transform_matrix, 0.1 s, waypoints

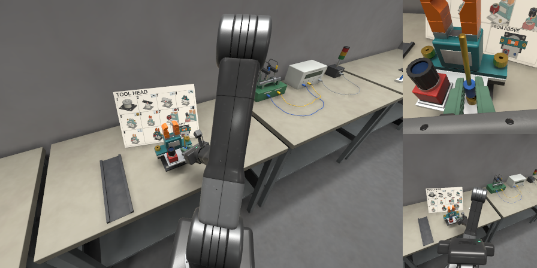R 446 162 132, 56 66 -50, 76 -65 0, 14. Base. Camera -87 12 736, 72 10 -68, 14 -99 0
matrix: 0.326 0.760 0.562 0.446 0.380 -0.650 0.658 0.162 0.866 -0.001 -0.501 0.132; gripper: 0.014
base: 0.000 0.000 0.000

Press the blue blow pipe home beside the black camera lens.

matrix: 0.321 0.757 0.569 0.445 0.381 -0.653 0.655 0.162 0.867 0.007 -0.498 0.129; gripper: 0.000
base: 0.000 0.000 -0.001
